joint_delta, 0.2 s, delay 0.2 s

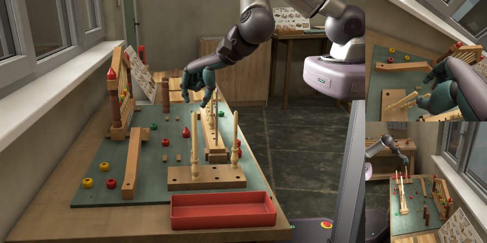R joints 9 56 66 105 77 -85 -55, 532 197 269, 15 -9 -98, 85 -50 18, 16, tips 15 25 124, 15 69 126, 6 44 74, -10 40 66, -21 39 59. Torso joints 730. Base. Camera 583 987 510, -2 -94 -35, -100 3 -3

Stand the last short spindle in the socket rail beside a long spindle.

R482540457503460515540500t500500500i499501500m500500499r500500500l500500499
